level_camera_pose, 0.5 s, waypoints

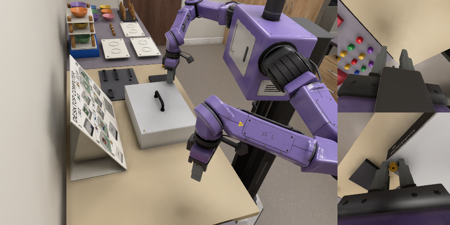R 61 636 1055, 1 100 0, -29 0 -96, 24. L 133 568 450, 0 100 0, 49 0 87, 30. Base. Camera 740, 5 62 78, 100 -8 0
R515659514501600500471500404024 L533642362500600500549500587030 B500500500

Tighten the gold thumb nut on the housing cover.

R515659514500600500577500437024 L533642363
